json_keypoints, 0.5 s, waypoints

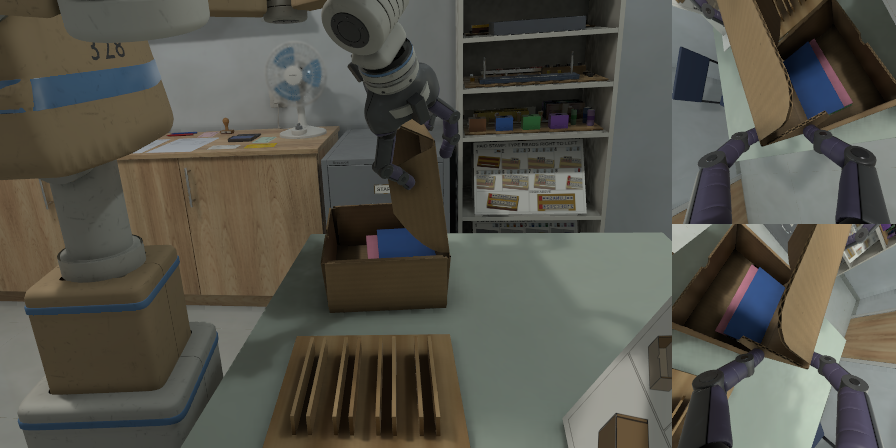R 502 -109 999, 29 54 -79, 80 31 51, 45, tips 0 -31 146, 0 30 147. L 505 111 1000, 28 -54 -79, -80 33 -51, 44, tips 0 31 146, 0 -30 146. Base. Camera 419 -797 1169, -5 94 -33, 100 3 -7
{"right": {"points": [466.8, -173.5, 1094.5, 475.7, -119.3, 982.9, 528.1, -99.2, 1015.9], "thumb": [0.0, -31.4, 146.2], "index": [0.0, 30.3, 147.1]}, "left": {"points": [471.5, 175.5, 1095.2, 479.7, 121.3, 983.7, 530.9, 100.2, 1016.3], "thumb": [0.0, 30.6, 145.7], "index": [0.0, -30.3, 146.2]}, "base": [0.0, 0.0, 0.000]}

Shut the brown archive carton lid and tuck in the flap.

{"right": {"points": [379.7, -190.6, 1021.1, 424.8, -114.3, 933.9, 451.8, -94.2, 989.8], "thumb": [0.0, -31.5, 145.2], "index": [0.0, 30.0, 146.1]}, "left": {"points": [384.6, 196.4, 1023.5, 427.9, 119.1, 936.3, 454.2, 98.6, 991.6], "thumb": [0.0, 31.2, 146.1], "index": [0.0, -30.5, 146.2]}}
